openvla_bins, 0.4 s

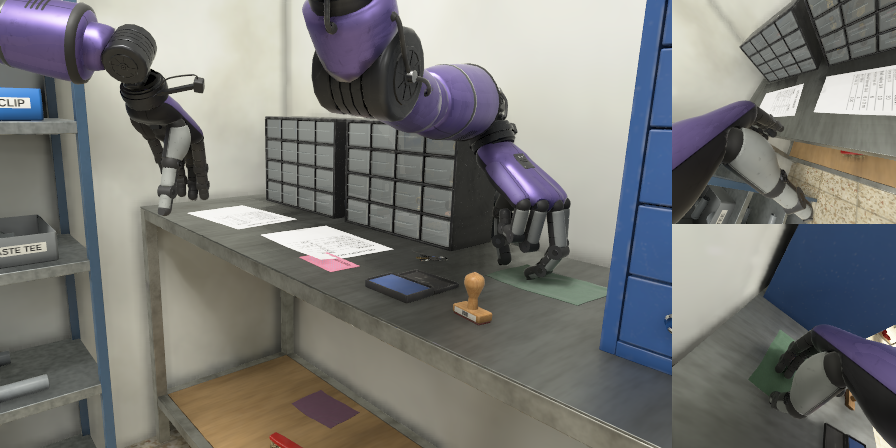R 379 75 1053, -8 95 31, 59 29 -76, 45, tips 26 46 217, 42 116 219, 11 118 219, -17 70 116, -37 68 104. L -348 -60 1175, -1 98 22, -11 21 -97, 168, tips 26 19 216, 37 -182 218, 7 -183 219, -22 -184 213, -49 -181 180. Camera 1207, 1 -98 -22

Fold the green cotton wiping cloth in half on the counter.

132 132 117 118 130 120 71 128 128 128 128 129 128 128 128 128 128 128 128 128 128 128 128 128 128 128 128 128 255 128 128 128 128 128 128 128 128 128 128 128 128 128 128 128
